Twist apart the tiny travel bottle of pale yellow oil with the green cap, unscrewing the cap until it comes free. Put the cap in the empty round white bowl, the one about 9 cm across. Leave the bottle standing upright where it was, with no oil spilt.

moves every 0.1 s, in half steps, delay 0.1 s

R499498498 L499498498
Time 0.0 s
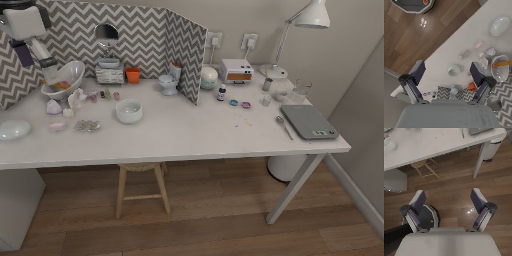C542 R605581293481565573598521506096e587484211 L425563356500600500420500560096e364469325

R490502506500498500500 L504504502496490498500
R476508522497492499500 L511512507490476495500
R456516540495486499500 L521522520482456490500
R439524558493482497500 L532530534476436487500
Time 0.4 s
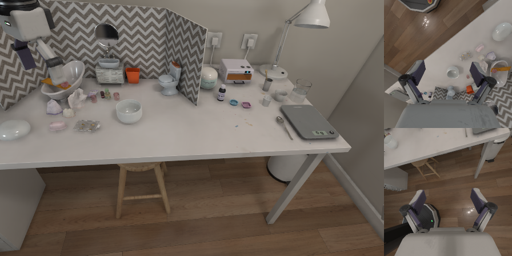C542 R602582296479567572597521510096e586484215 L427565357503600495414505550096e366469327

R427528569493480497500 L539538546474422483500
R425528573496480498500 L540542555474416483500
R424526571500480500500 L536542565475414485500
R421524571503480501500 L534544573476412487488
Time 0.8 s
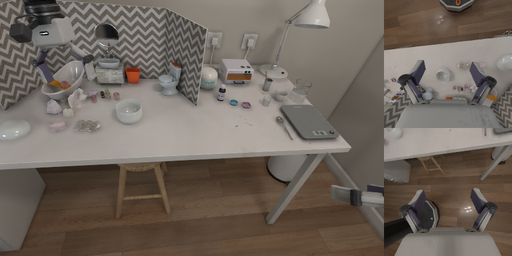C542 R587588311470570565595520522096e578485237 L436573368519596482402519494096e374473336

R424526571504480500500 L529546580478412487500
R427528572507482500492 L525546588481414488481
R425530573511484503500 L514548594481414488500
R425528573514484503486 L506552599484412489489
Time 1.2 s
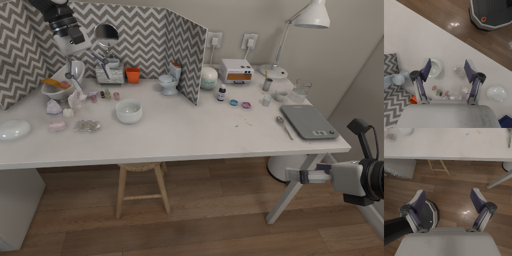C542 R571594327462569562591519536090e566490256 L442583385538591484426519435073e381482345

R427528572516484504500 L495554601485412490500
R426526575517486506494 L487554606488412491490
R426526575520488507500 L478554607489414490500
R425526573523488507493 L470554606492414491489
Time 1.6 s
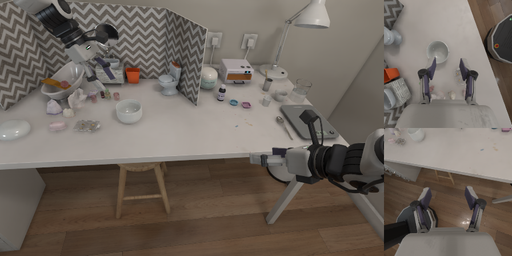C542 R557600341454562563587518546075e556501270 L441594405548588498472513405054e387493353

R424526571524490509500 L459554604494416490500
R424524571528492511494 L450554600496416489491
R426524570531492512500 L442550593497418488500
R427524572534494514495 L437546589500422488500
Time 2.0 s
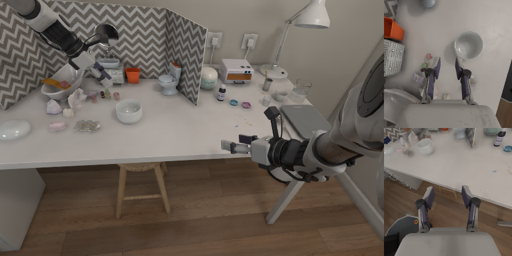C542 R539606360444547569581514557061e547516279 L432608430548584524539504408034e391506359

R428524574538496517500 L442536574501434490500
R431522572543498516500 L455526553502450492500
R438518560545500517500 L469512530504468495500
R456512543543504514500 L487502510503486498500
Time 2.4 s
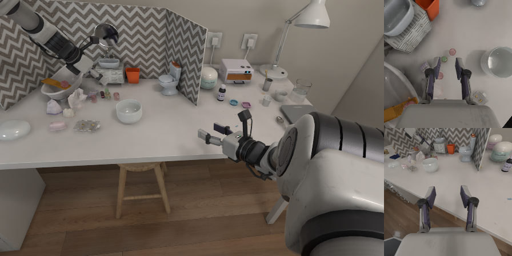C542 R524612376437521575577507563056e540540282 L421615444540582542573499432034e394517361

R474504523531506509500
R491500505516504504500
hold
R502498496501502502500
